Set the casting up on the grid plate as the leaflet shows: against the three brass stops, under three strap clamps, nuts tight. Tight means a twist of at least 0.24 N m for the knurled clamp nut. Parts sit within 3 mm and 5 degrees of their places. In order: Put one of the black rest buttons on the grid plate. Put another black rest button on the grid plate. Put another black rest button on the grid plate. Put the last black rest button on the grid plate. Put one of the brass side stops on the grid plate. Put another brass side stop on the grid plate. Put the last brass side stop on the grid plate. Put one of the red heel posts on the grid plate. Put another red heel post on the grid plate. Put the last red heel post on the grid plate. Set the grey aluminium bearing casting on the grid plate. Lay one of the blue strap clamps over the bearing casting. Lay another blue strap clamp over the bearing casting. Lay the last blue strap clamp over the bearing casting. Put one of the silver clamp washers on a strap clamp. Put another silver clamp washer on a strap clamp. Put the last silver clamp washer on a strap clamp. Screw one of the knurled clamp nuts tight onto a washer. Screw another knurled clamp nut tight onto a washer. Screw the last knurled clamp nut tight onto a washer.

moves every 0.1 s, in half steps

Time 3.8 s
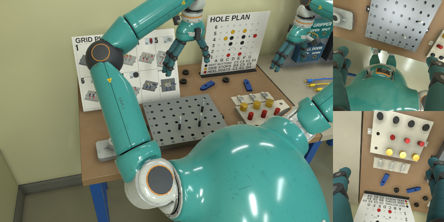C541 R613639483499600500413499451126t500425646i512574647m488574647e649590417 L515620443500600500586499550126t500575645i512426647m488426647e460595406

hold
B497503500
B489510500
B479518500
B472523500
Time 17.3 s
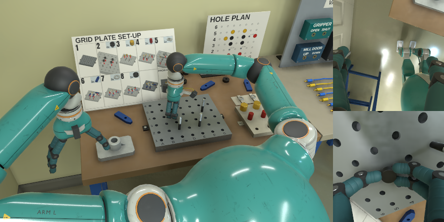C541 R507690463500600500474500403016t500482629i512514631m488515630e582640467 L442652376500600500587500550126t500575645i512426647m488426647e413616311

R500502500
hold
hold
R500506500
R500512500
R500512500
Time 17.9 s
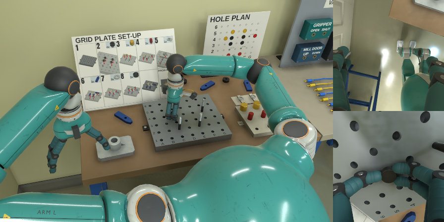C541 R507692463500600500474500403016t500482629i512514631m488515630e582640467 L442652376500600500587500550126t500575645i512426647m488426647e413616311

R500508500
R500506500
hold
hold
R500500500t500502499i500497498m500497498
R500500500500502500500t500501500i500499500m500499500
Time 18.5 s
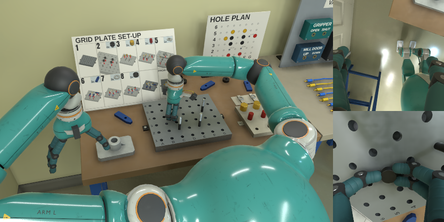C541 R507693463500600500474500403016t500481629i512514630m488515630e582641468 L442652376500600500587500550126t500575645i512426647m488426647e413616311

Rt500499500i500501500m500501500
Rt500498500i500502500m500502500
Rt500497500i500504500m500504500
R500496500t500496500i500505500m500505500
R500480500t500492500i500510500m500508500
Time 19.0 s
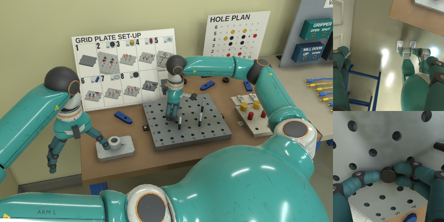C541 R507692463500600500473500404023t500478630i512517631m488519630e582641468 L442652376500600500587500550126t500575645i512426647m488426647e413616311

R502460500500498500500t500495500
R514440498
R532428497
R558436495m500501501
R580452492
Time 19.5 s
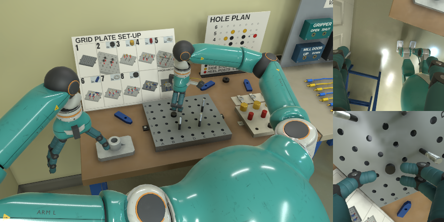C541 R514677463500600500474500403035t500473629i512525631m488525630e589634467 L442652376500600500587500550126t500575645i512426647m488426647e413616311

R592470490500500500500
R598484490
R600494490
R600498490
R600500490
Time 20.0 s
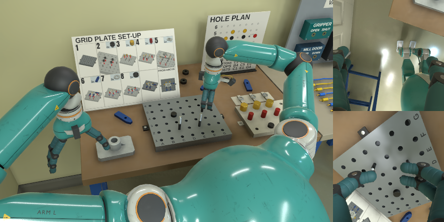C541 R541673460499600501474501403035t500473629i512525631m488525631e615630462 L442652376500600500587500550126t500575645i512426647m488426647e413616311

R600500490
R600500490
R600500490
R600500490498500500500
R600500490
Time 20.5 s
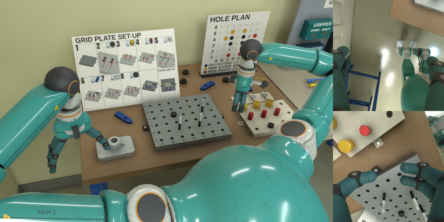C541 R569673458499600500474500403035t500473629i512525631m488525631e643624443 L442652376500600500587500550126t500575645i512426647m488426647e413616311

R600504490
R600508488e560466391
R598518490e550474393
R592530492
R574546492
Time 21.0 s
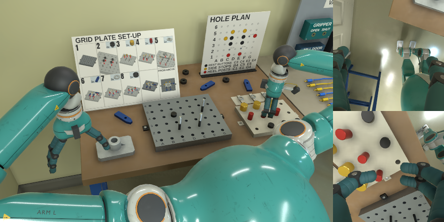C541 R596677456499600500474500403035t500473629i512525631m488525631e659615414 L442652376500600500587500550126t500575645i512426647m488426647e413615311

R550558493
R526550499
R508536500
R502518500
hold
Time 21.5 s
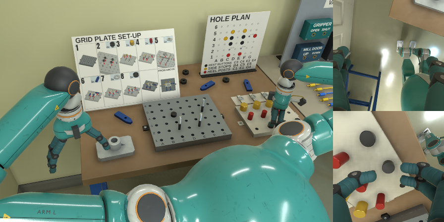C541 R603688455500600500474500403035t500473629i512525631m488525631e660613408 L442652376500600500587500550126t500575645i512426647m488426647e413615311

R500500500
hold
R500504502
R498518502
R498532500
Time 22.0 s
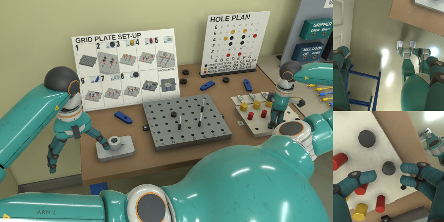C541 R603691455500600500474500403035t500473629i512525631m488525631e660613409 L442652376500600500587500550126t500575645i512426647m488426647e413615311

R498532500
R498524500
R500514500
hold
hold
Rt500505500i500496500m500496500
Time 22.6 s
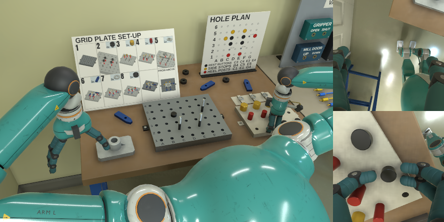C541 R603695455499600500474500403035t500473629i512525631m488525631e659613411 L442652376500600500587500550126t500575645i512426647m488426647e413615311

Rt500506500i500495500m500495500
Ri500495500m500495500
Rt500503500i500495500m500495500
Rt500502500i500495500m500495500
Rt500502500i500495500m500495500
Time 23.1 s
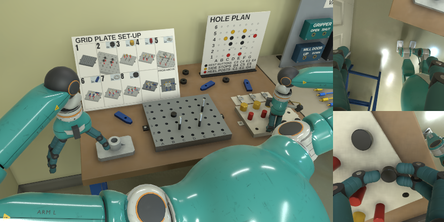C541 R603696455500600500474500403022t500479630i512519631m488519630e659613411 L442652376500600500587500550126t500575645i512426647m488426647e413615311

Rt500503500i500495500m500495500
Rt500503500i500495500m500495500
Rt500499500i500495500m500498500
Rt500500499i500499499
Rt500503498i500499499m500498499
Ri500499498m500498498
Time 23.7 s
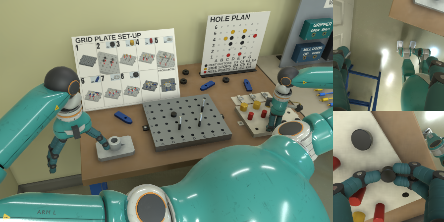C541 R603695455500600500474500403017t500480629i512515631m488515631e659613411 L442652376500600500587500550126t500575645i512426647m488426647e413615311

Ri500499499
Rt500504499i500497499m500497499
R500498500
hold
R500496500
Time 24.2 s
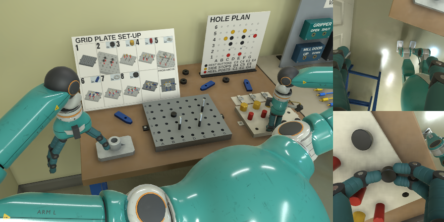C541 R603695455500600500474500403016t500481629i512515631m488515631e659613411 L442652376500600500587500550126t500575645i512426647m488426647e413615311

R500490500i500496498m500496498
R500484500
R500480500e504506494
R500478500
R500484500
